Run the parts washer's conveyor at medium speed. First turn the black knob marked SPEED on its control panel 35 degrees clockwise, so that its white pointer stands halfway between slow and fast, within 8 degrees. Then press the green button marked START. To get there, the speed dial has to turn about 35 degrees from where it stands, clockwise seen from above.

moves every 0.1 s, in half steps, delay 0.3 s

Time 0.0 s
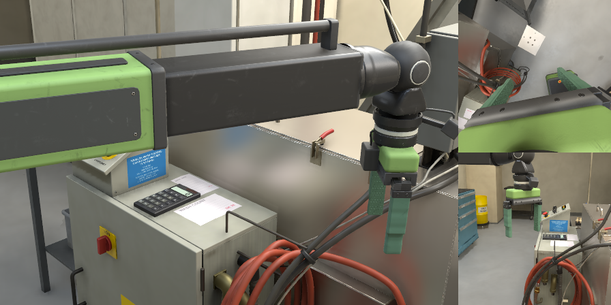C523 R568624458501600500501500400110e546557447

hold
R500500503
R499500516500496500500
R495500540500492497500
R489500570500486494500
R481500604498478490500
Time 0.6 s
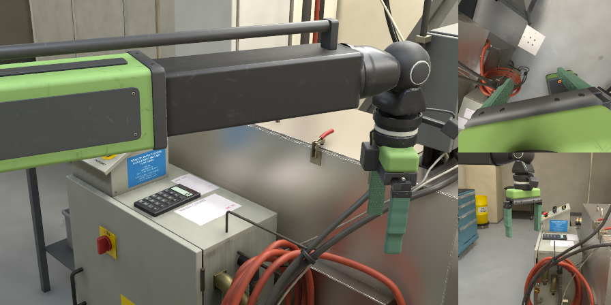C523 R568624458501600500501500400110e546557447

R471498638498470487500
R460498669500464486500
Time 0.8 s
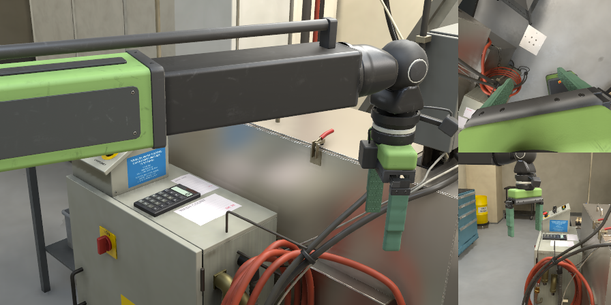C523 R568624461501600500504500400110e546557448

R446496699501458484500
R425496724501454482500
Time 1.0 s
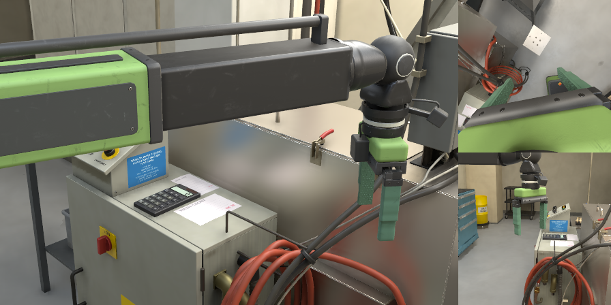C523 R566624469504600500510499400110e544557455

R404494746502448480500
R379492763504444479500
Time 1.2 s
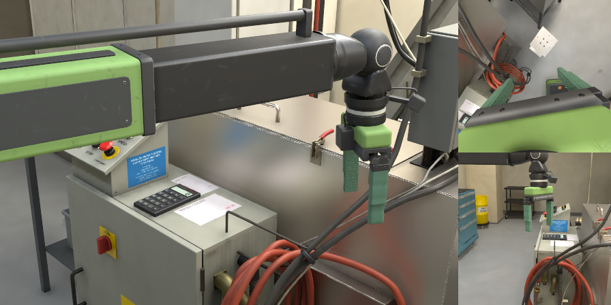C523 R563624483508600500520498402110e539557466

R354490772504440479500
R330488777505438477500
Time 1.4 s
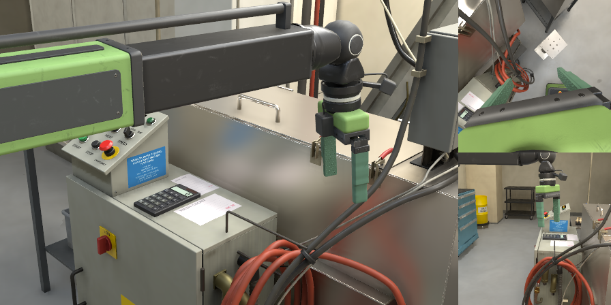C523 R557623501513599501532497405110e532557481

R306486774506438476500
R285484767508438477500
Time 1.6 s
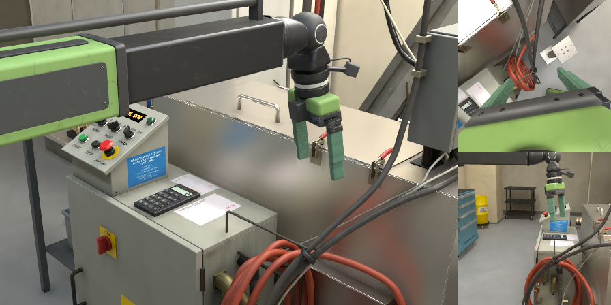C523 R548623523518598504547495412110e522557498

R267482753508438477500
R257482735509438479500
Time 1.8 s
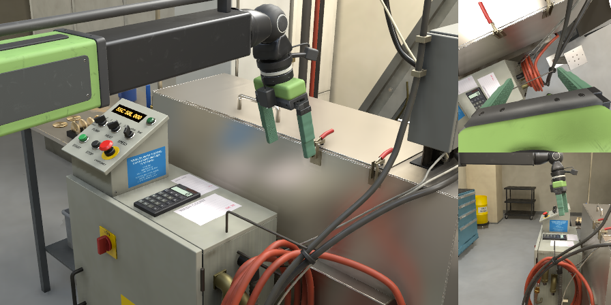C523 R534622545523597508561492421110e508557515

R251480713509442481500
R254480686509446481500
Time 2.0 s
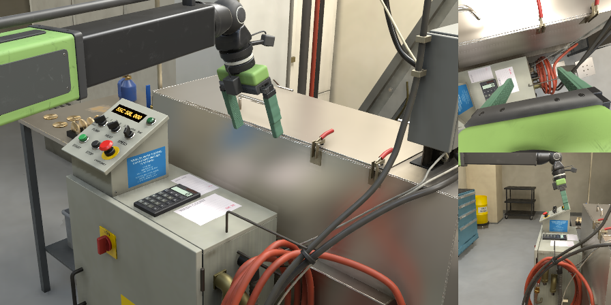C523 R517621566528595514573488432110e491557532

R265482660510450484500
R285484633510456487500
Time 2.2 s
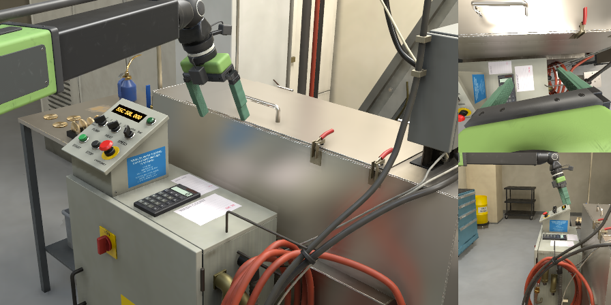C523 R498619585531593520582485445110e472557546

R310486607508462488500
R345488582508470491500
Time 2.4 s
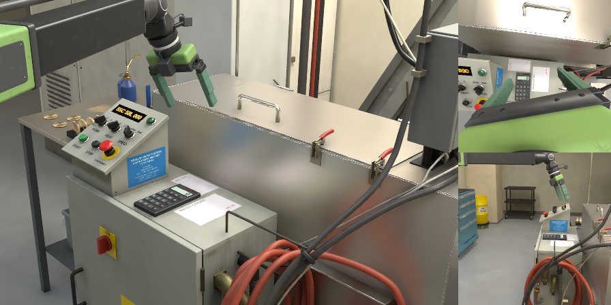C523 R478618600532591527589481458110e454556556

R383490557506478494500
R425494536504486496500
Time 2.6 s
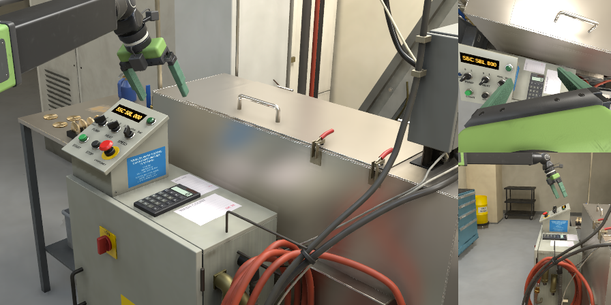C523 R461617611532589533592478468110e438556564

R461496518
hold
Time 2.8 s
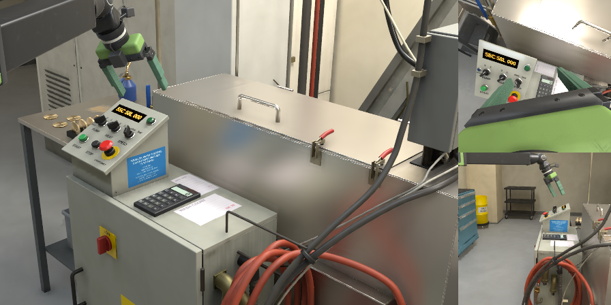C523 R448616618532587537594476476110e426557568

hold
hold
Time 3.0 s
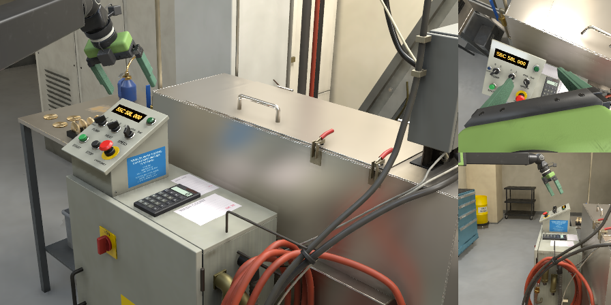C523 R442615620531587539595475479110e419557570

hold
R490504493497500503460
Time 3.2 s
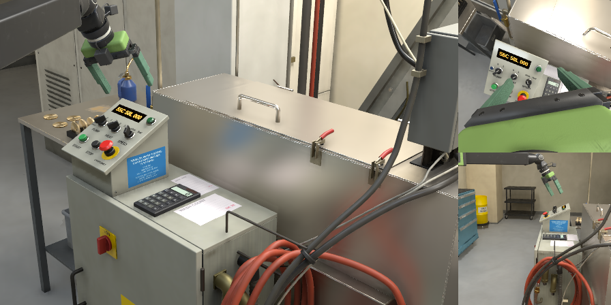C523 R441615621531586539595475479110e417557570

R478508488494500503460
R477506489494500503460
R486504492496500502460
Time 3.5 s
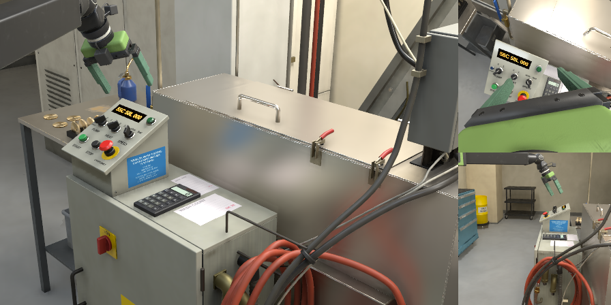C523 R441615621531586539595475480110e417557570

R494502497497500500462
hold
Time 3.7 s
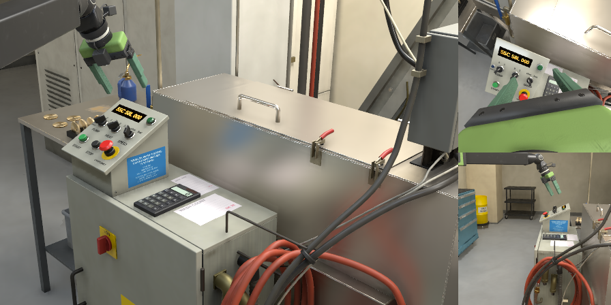C523 R439616620530587538595476480081e417557570

R500500500500500500500
hold
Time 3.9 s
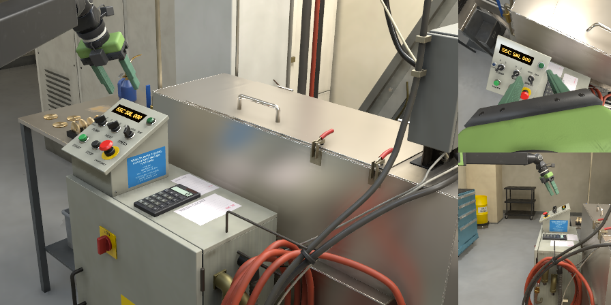C523 R438616619530588537595476480053e415557570

hold
hold
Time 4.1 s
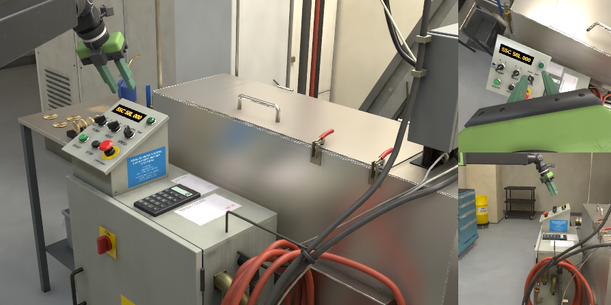C523 R438616619530588537595476480036e415557570

R501504501
R501514501e501514501
R500530500e501530501
R500548500e501544501
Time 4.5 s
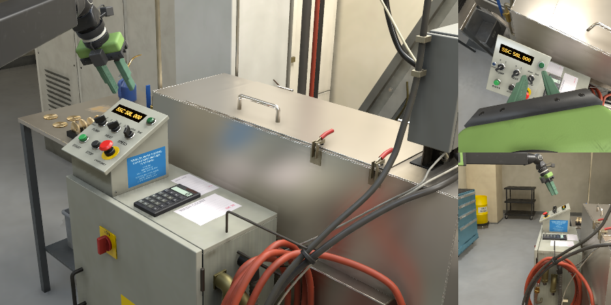C523 R438616619530588537595476480036e415557570

R500564500e503554506
R500574500e507560507
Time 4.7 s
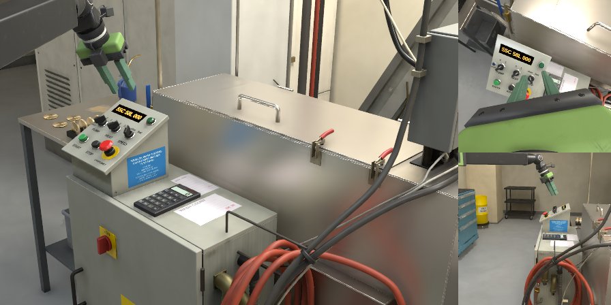C523 R438617619530588537595476480036e415557570

R501574499e506560506
R501572499e504560501
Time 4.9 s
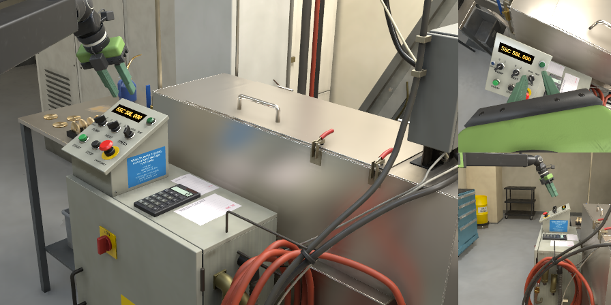C523 R438620619530588537595476480036e415560570

R501568499e501560501
R500568500e500560500
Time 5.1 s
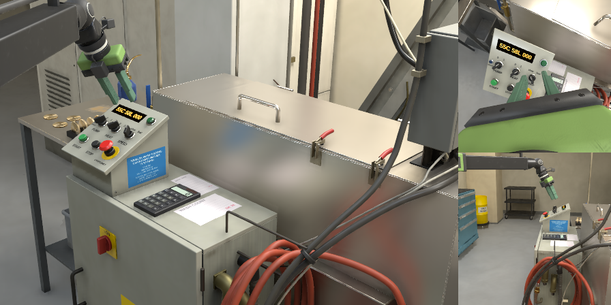C523 R438625619529588536595476480036e415565570

R500568500e500560500
R500564500e499560499
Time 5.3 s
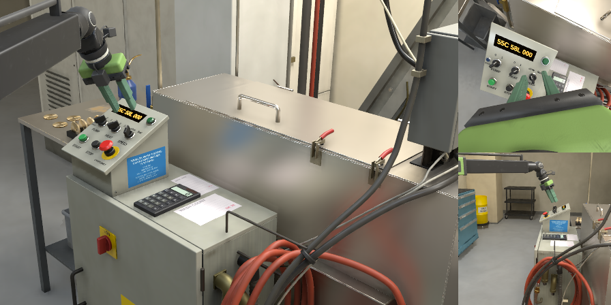C523 R438630619529589536595477481036e416570571

R500554500e494558494
R500536500e496540496
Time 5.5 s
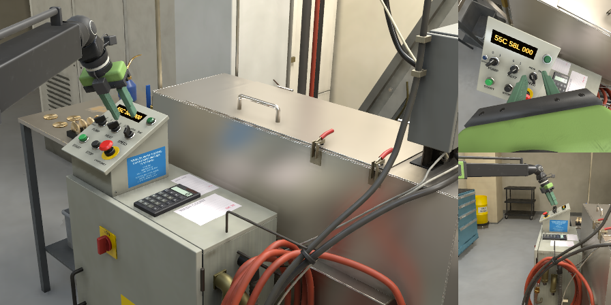C523 R438635619529589536595477481036e416575571

hold
hold
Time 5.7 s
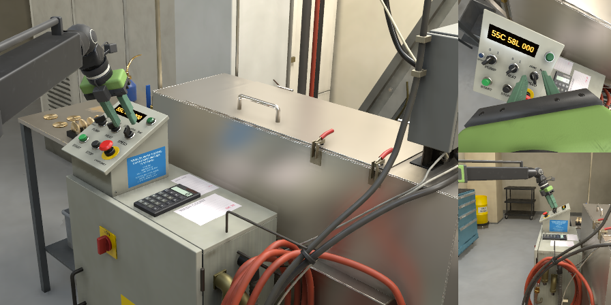C523 R438640619529589536595477481036e416580571

hold
R500500500500500500464
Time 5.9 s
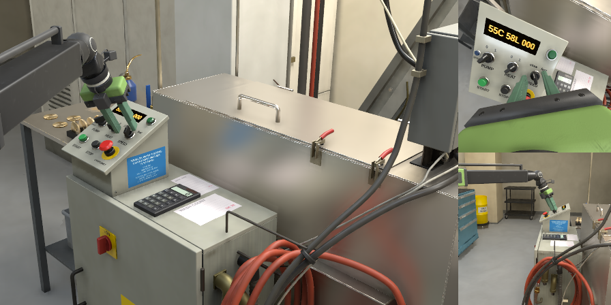C523 R438644619530588537595476480036e415585570

hold
hold
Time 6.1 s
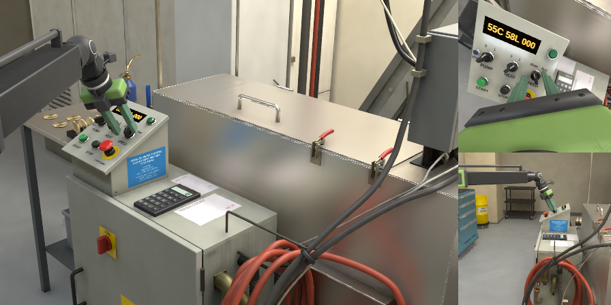C523 R438645619530588537595476480036e415585570

hold
hold
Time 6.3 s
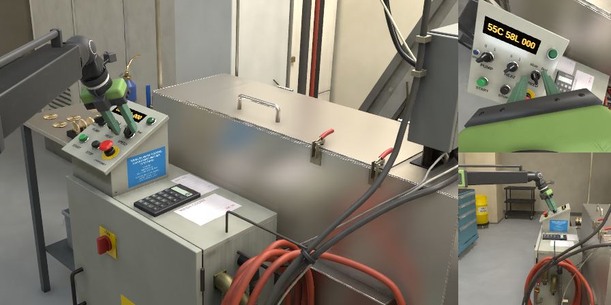C523 R438645619530588537595476480032e415585570

hold
hold
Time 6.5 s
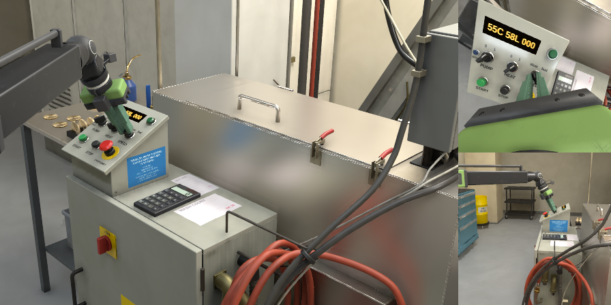C523 R438645619530588537595476480008e415585570

R497502500502506504500
R497502500506516508500
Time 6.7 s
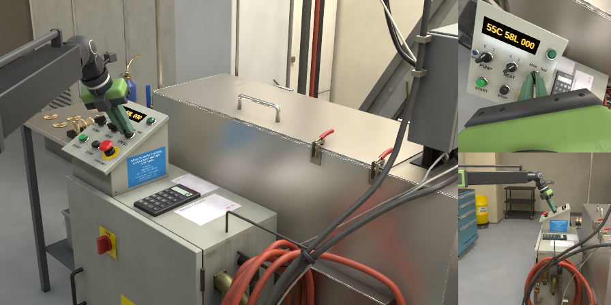C523 R438645619531588537595475480008e415585570

R499502501512530514500
R499502501515544519500
R499502501519552524500
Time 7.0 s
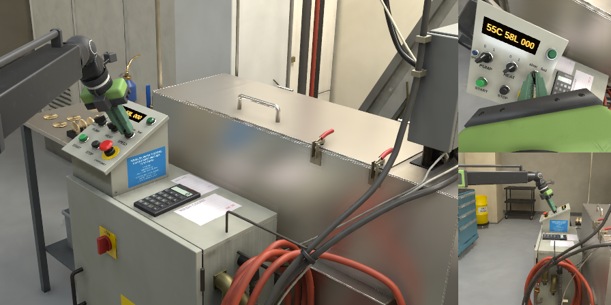C523 R438645619531588537595476479008e415585570

R499502501519554526500
R499502501518552525500
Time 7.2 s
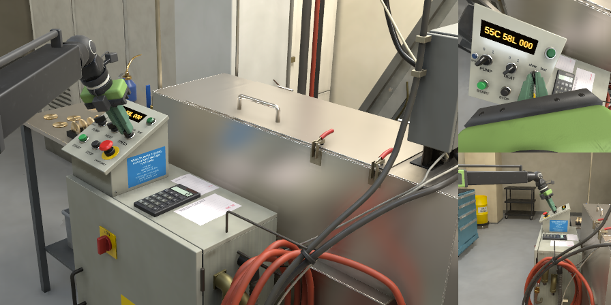C523 R438645619531588537594478472008e415585570

R499502501516546524500
R499502501513536518500
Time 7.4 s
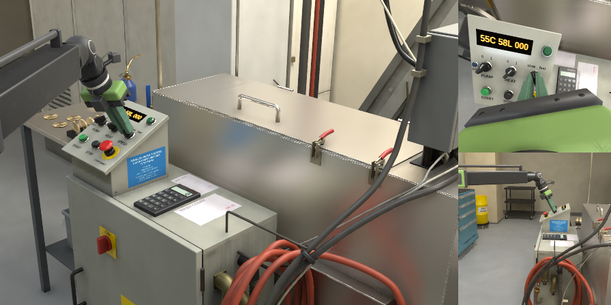C523 R438645619532587537590485459008e415586570

R497502500509524514500
R497502500504514510500
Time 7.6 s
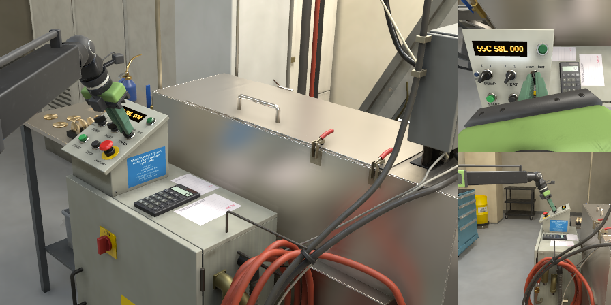C523 R438645619532588537583493445008e415585570

R497502500503506506522
hold
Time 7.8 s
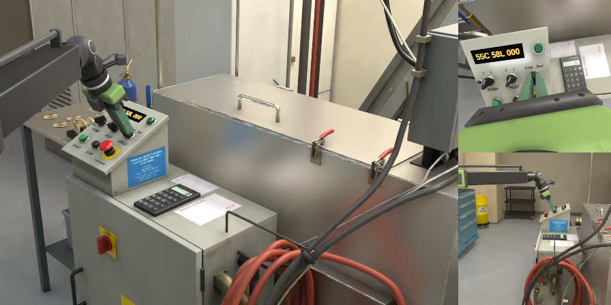C523 R438645619532588536576499435008e415585570

hold
R501502501500500503500
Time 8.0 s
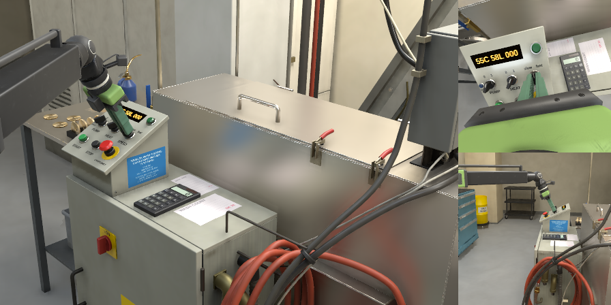C523 R438645619532588536573502432008e415585570

hold
hold
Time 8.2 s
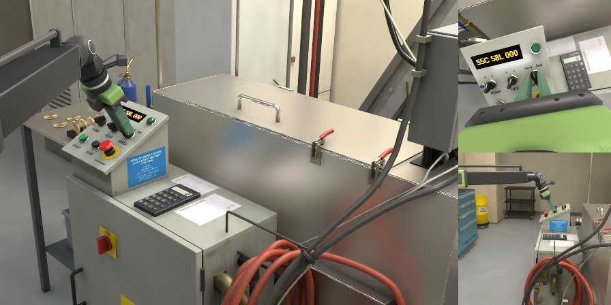C523 R438645619531588537572503431023e415585570

hold
R500498500
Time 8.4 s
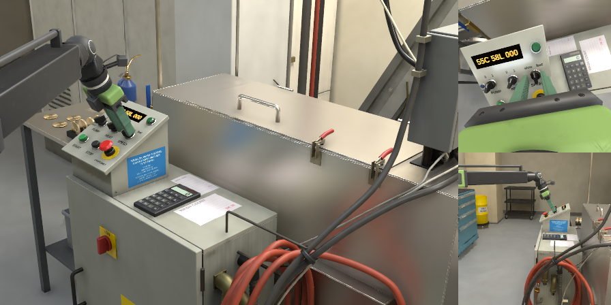C523 R438645619531588537572503431030e415585570

R500488500e499488499
R500470500e499472499
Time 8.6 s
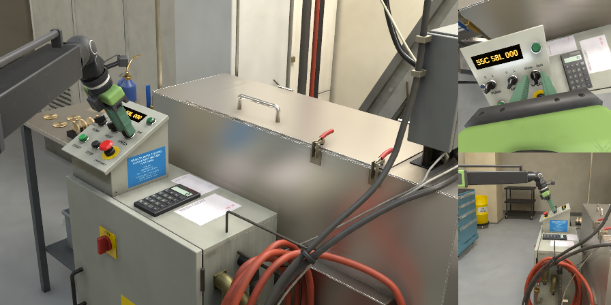C523 R438645619530588537572504431030e415585570

R500454500e500454500
R501448499e500450500
R501458499e501458499
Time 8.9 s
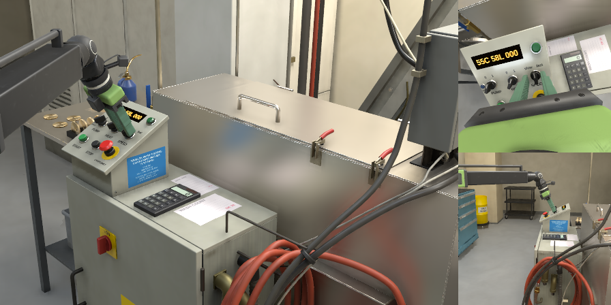C523 R438645619530588537572504431030e415585570

hold
R500490500
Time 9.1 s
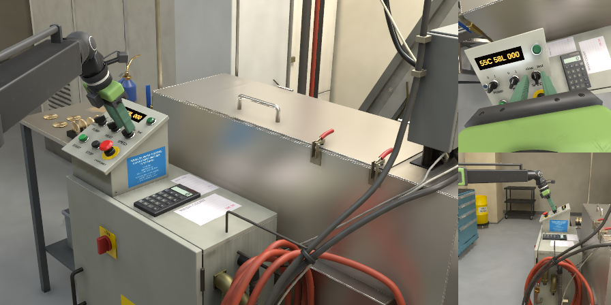C523 R438641619530588537572504431030e415582570

hold
hold
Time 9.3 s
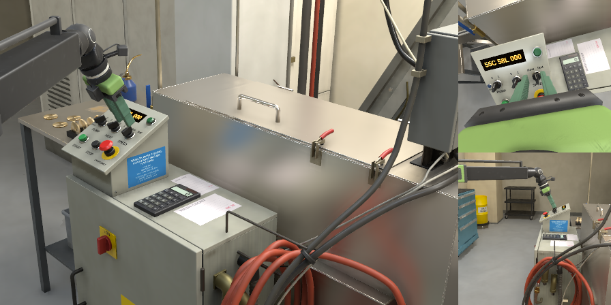C523 R438637619530588537572504431030e415578570

R464494515506498500470
R429488531511496500500
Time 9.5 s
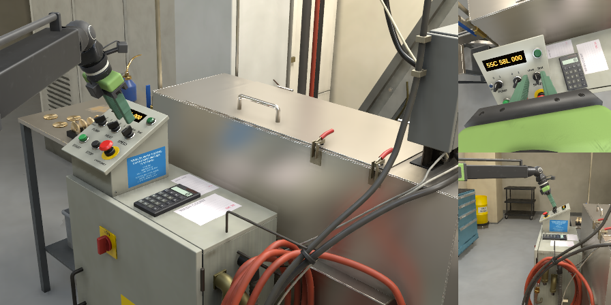C523 R438636619530588537572504431030e415577570

R396484542514494500500
R385484542516494498500
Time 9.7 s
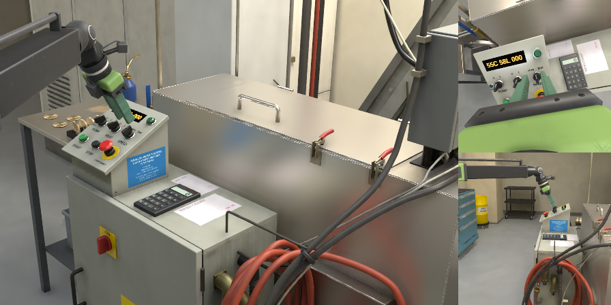C523 R438636619530588537572504431030e415577570

R382482540516494501500
R383484535516494501500
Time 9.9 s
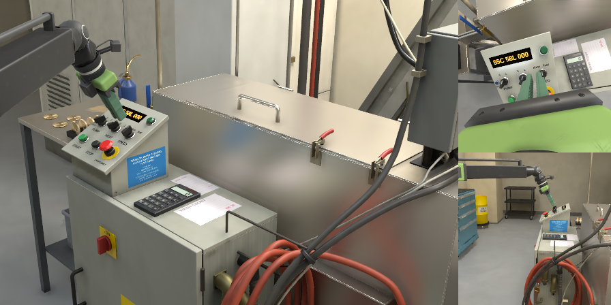C523 R431635622530587540573506432003e412577570

R397484529514494502500
R420488520513494501500
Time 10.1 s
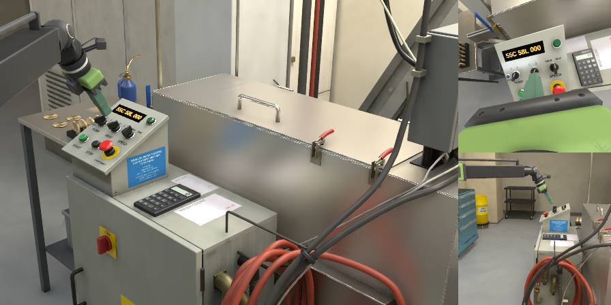C523 R422634626530585544574508433000e404577571

R452492513
R476496505
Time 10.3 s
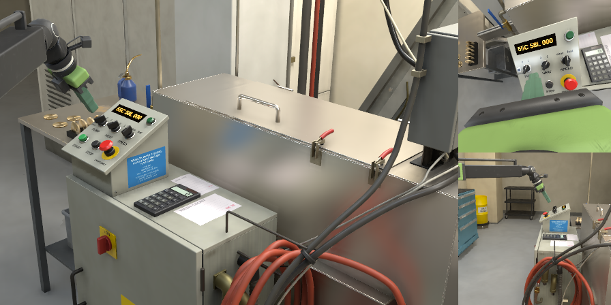C523 R413633628529583548575512435000e396576572

hold
hold
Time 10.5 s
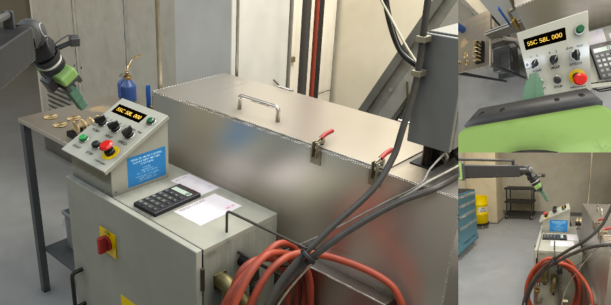C523 R406632630528581551576514437000e390576571

hold
hold
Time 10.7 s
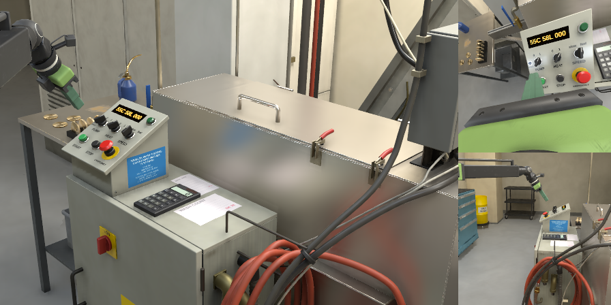C523 R404631631527581552576515437000e388577571

hold
hold
R503498500
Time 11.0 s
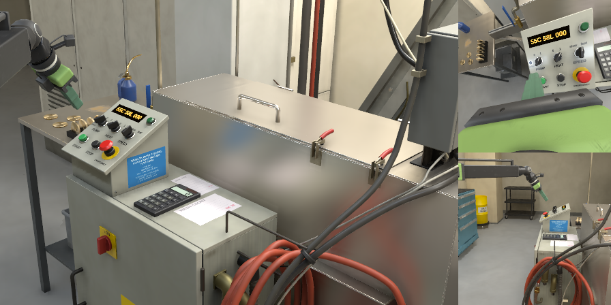C523 R404631631527581552577515437000e387577571

hold
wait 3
R500504500
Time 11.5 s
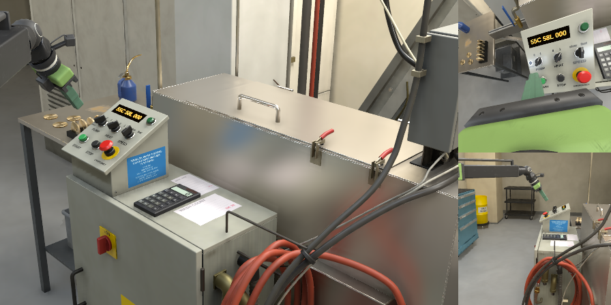C523 R404631631527581552577515437000e388577571

R500516500e500516500
R500534500e500534500
R500552500e500548503
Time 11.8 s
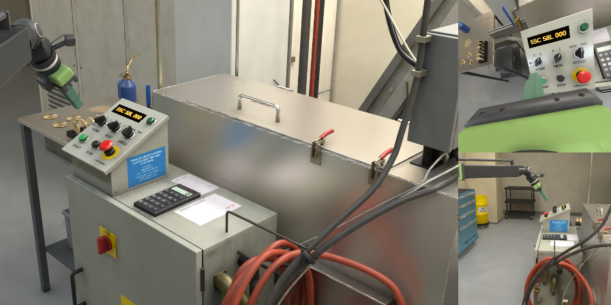C523 R404631631527581552577515437000e388576571

R500566500e503556506
R500574500e504560507
